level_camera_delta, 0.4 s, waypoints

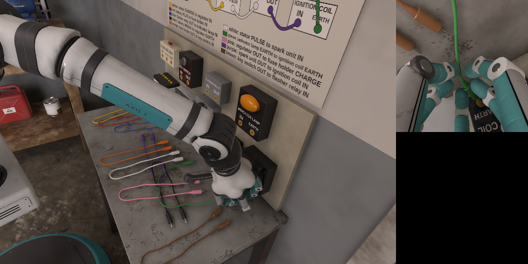R 134 504 416, 35 91 21, 76 -41 50, 22, tips 0 -19 146, 18 -6 146, 11 15 147, -11 15 146, -18 -6 147. Base. Camera 553, 3 59 80, 100 -5 0

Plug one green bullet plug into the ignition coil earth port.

R502500501500500500485i500500500m493499497r508499497l500500500
